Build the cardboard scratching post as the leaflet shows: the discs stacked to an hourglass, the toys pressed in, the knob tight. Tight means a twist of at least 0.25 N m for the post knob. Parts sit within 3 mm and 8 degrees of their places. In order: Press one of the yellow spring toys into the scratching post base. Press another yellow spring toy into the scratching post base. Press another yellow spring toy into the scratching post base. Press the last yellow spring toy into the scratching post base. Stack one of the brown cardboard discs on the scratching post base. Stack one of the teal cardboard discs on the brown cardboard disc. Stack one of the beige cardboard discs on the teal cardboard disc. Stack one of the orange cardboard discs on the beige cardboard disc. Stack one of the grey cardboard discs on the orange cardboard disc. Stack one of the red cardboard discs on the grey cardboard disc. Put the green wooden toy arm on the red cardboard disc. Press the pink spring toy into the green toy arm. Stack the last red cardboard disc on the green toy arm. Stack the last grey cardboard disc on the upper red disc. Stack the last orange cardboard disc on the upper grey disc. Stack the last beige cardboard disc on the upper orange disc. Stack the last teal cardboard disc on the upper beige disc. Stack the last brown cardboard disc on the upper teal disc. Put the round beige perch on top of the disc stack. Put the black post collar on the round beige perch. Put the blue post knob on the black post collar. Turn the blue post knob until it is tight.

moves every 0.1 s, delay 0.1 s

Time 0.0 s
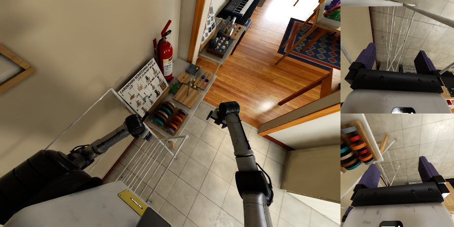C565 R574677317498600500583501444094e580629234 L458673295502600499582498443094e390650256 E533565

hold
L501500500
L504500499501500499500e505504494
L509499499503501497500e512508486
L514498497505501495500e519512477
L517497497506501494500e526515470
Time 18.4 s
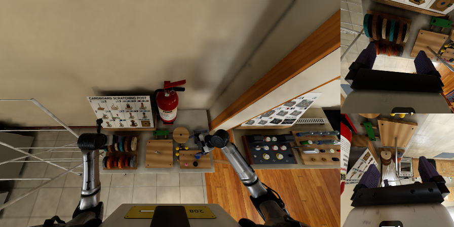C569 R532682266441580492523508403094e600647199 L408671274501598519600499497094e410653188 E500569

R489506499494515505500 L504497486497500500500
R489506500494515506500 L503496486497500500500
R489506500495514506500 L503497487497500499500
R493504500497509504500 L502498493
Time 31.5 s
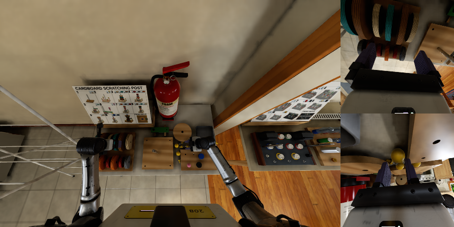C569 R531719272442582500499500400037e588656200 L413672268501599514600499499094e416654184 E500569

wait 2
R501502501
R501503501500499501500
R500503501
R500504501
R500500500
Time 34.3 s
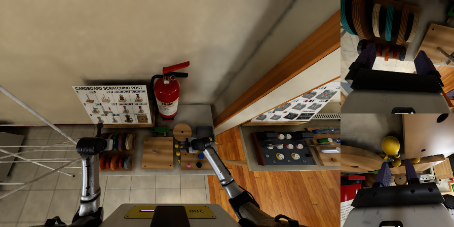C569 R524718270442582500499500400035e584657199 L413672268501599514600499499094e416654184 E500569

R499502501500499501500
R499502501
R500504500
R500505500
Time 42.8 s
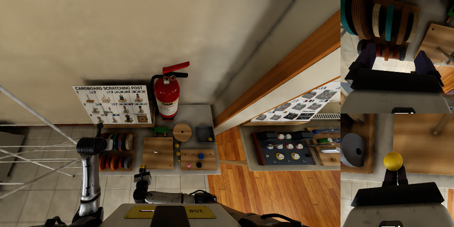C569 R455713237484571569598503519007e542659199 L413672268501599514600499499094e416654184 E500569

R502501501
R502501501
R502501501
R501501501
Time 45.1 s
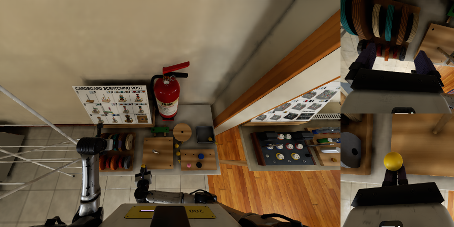C569 R456715237484570569598503519007e542659200 L413672268501599514600499499094e416654184 E500569

R500501499
R500501499
hold
R500501499
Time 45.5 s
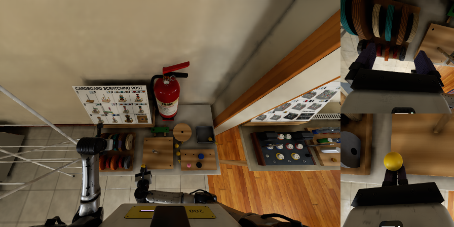C569 R456716237484570569598503519007e542659200 L413672268501599514600499499094e416654184 E500569

R500501499
R500501499
R500501499
R500502499
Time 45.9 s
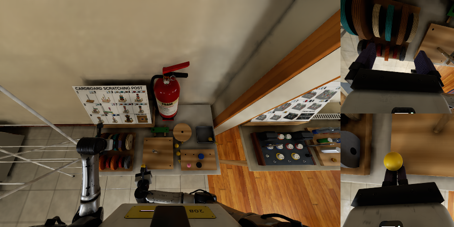C569 R456716237484570569598503519007e542659200 L413672268501599514600499499094e416654184 E500569

hold
R500501499
R500501499
hold
hold
R500500500
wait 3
R500500499500500500538
hold
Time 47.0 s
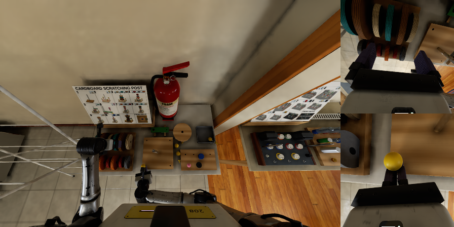C569 R456716237484570569598503519007e541659200 L413672268501599514600499499094e416654184 E500569

hold
hold
hold
R500500501
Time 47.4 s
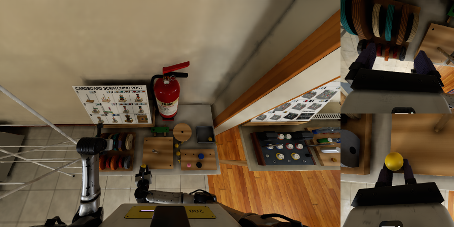C569 R456716237484570569598503519037e541659200 L413672268501599514600499499094e416654184 E500569

hold
hold
Re500500505
Re500501516
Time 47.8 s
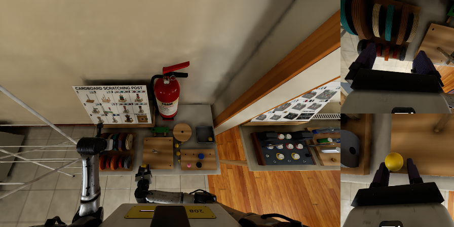C569 R456716237484571569598503519045e541659200 L413672268501599514600499499094e416654184 E500569

Re500501525
Re499500529
Re497499529
Re495498528
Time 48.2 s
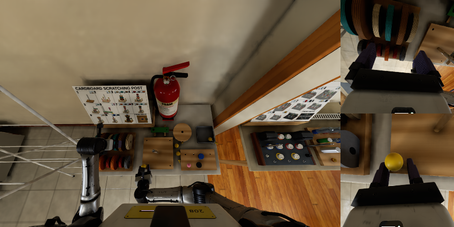C569 R456716237484570569598503519045e541659212 L413672268501599514600499499094e416654184 E500569

R500497501e496498523
R500492503
R499489504496500499500
R499490504491500498500
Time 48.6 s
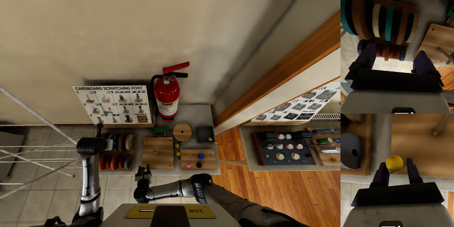C569 R456714238485572568598503519045e541658218 L413672268501599514600499499094e416654184 E500569

R499492504488500498500
R499493504487500498500e502499508
R499493503486500498500
R499492504486500497500
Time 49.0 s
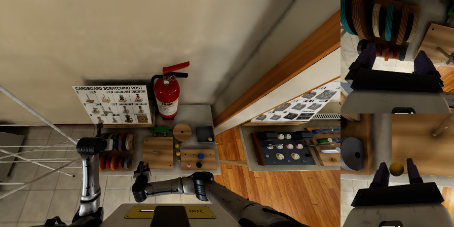C569 R456711240487584553598503519045e542658221 L413672268501599514600499499094e416654184 E500569

R500494502485501497500
R500498500485501497500
R500501499485500497500
R500502498484500497500
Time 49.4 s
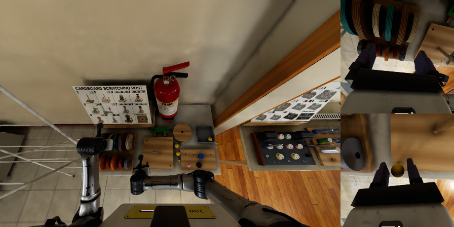C569 R456710240492594533598503518045e541658222 L413672268501599514600499499094e416654184 E500569

R500502498484500498500e496499505
R500502498485500498500
R501501499485500497500
R501501498484500497500
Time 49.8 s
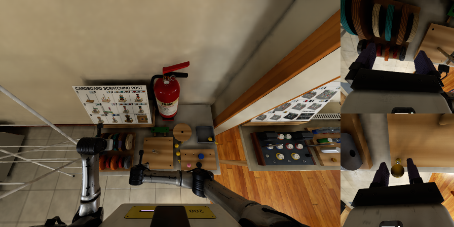C569 R456711238496599510599503517045e539657224 L413672268501599514600499499094e416654184 E500569

R500500498488500498500
R500500499494500499500
R500500500
hold
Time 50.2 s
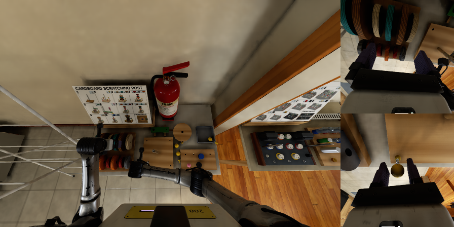C569 R456711238497600499599503517045e538657224 L413672268501599514600499499094e416654184 E500569

hold
Re501499506
Re501497514
Re502496518
R501501503500500500460e501496517
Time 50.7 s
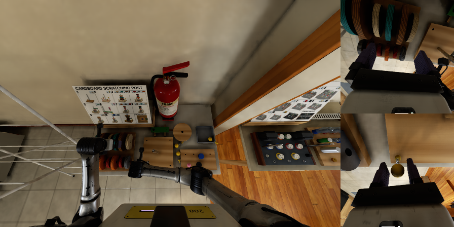C569 R456711238497600499599503517045e538656229 L413672268501599514600499499094e416654184 E500569

R501501509500500500460
R500501513500500500460
hold
R500500503
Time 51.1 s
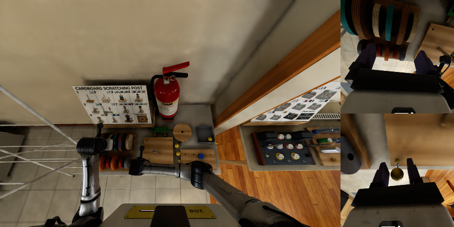C569 R456712242498600499599503517039e538655233 L413672268501599514600499499094e416654184 E500569

R500500500500500500465
hold
hold
hold
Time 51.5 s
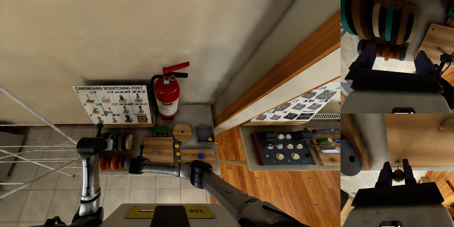C569 R456712242497600499599503517028e538655233 L413672268501599514600499499094e416654184 E500569

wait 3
R500501500
R500503500e500497511
R500506500e500495516
R500507500e499496513
R501508500
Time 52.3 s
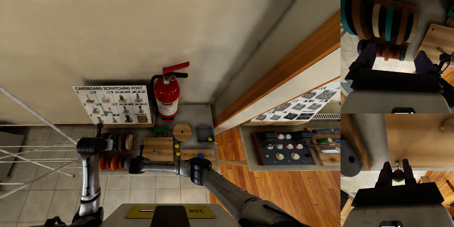C569 R456712242498600499599502517028e538653237 L413672268501599514600499499094e416654184 E500569

hold
R501509500
hold
hold
R501508500
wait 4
R501509500
hold
hold
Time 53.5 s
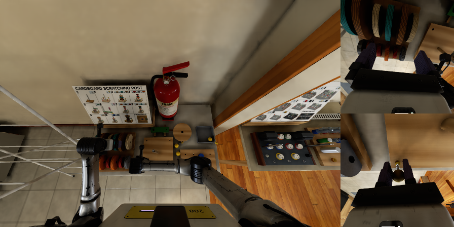C569 R456712242498600498599502517028e538653238 L413672268502599514600499499094e416654184 E500569

hold
R500503500
R501506500
hold
R501507500
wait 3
R501506500
R501505500
R501504501
R501503501
R501502500
R501501500
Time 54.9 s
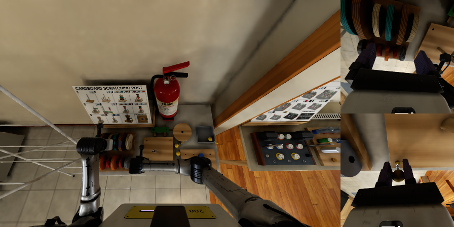C569 R456712242498600499599502517028e538653238 L413672268501599514600499499094e416654184 E500569

hold
R501500500
hold
hold
hold
hold
hold
R501499500
R501498500
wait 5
R501497500
R500496500
hold
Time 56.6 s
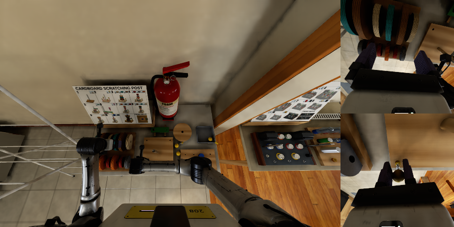C569 R456711242498600499599503517028e538653238 L413672268501599514600499499094e416654184 E500569

hold
hold
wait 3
R500498500
R500497500
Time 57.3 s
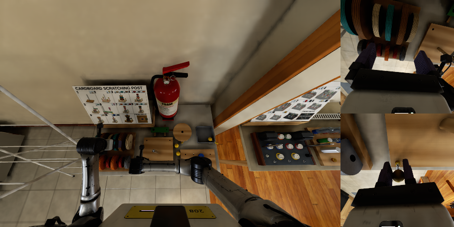C569 R456711242498600499599503517028e538653238 L413672268501599514600499499094e416654184 E500569

R499496500
R499496500
R499496500
hold
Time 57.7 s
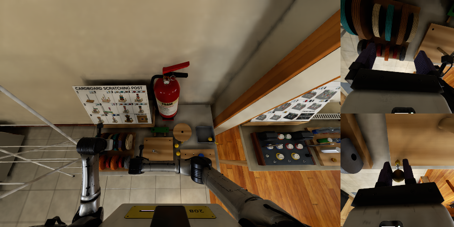C569 R456710242498600499599502517028e538653238 L413672268502599514600499499094e416654184 E500569

R500500500
R500502500
R500504500
R500504500
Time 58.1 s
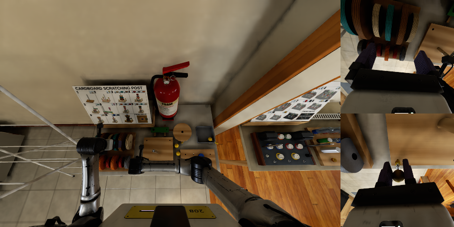C569 R456710242498600499599502517028e538653238 L413672268501599514600499499094e416654184 E500569

R500503500
R500503500
R500504500
hold
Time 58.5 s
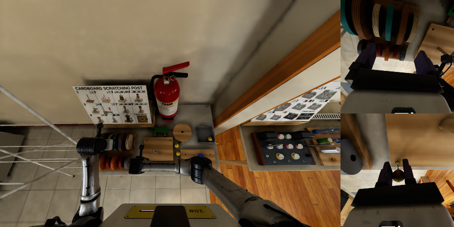C569 R456711242498600499599503517028e538653238 L413672268501599514600499499094e416654184 E500569

hold
hold
R500502500
R500505500e499498503
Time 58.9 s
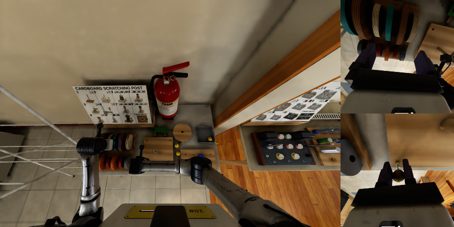C569 R456712242498600499599503517028e538653237 L413672268501599514600499499094e416654184 E500569

R499506500e498497506
R500508500e499497507
R500509500
R500510501
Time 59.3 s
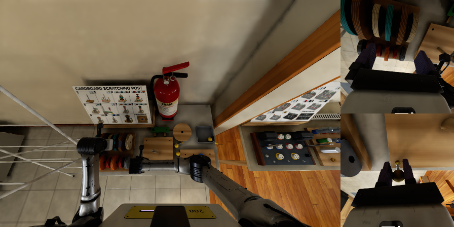C569 R456713242498600498599502517028e537652240 L413672268502599514600499499094e416654184 E500569

hold
R500509501
hold
hold
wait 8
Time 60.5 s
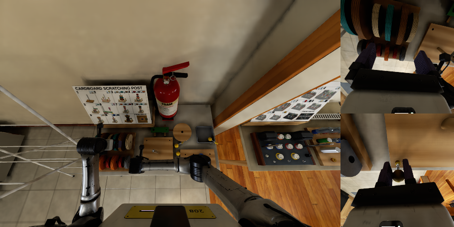C569 R456712242498600498599502517028e537652240 L413672268502599514600499499094e416654184 E500569

R500510501
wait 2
R500509501
hold
R501509501
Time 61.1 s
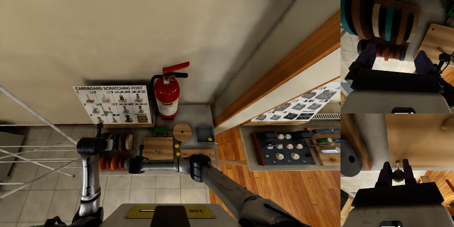C569 R456713241498600498599502517028e537652240 L413672268502599514600499499094e416654184 E500569

hold
R500502500500500500500
R501505501501500500500
R501507501
R501506501501501501500
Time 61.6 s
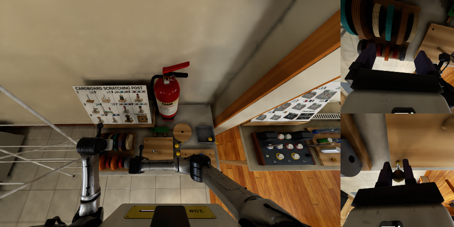C569 R456712241499600498599502517028e537652240 L413672268501599514600499499094e416654184 E500569

hold
R502505501
R502504501
R501503501
R501502501
hold
R501501501
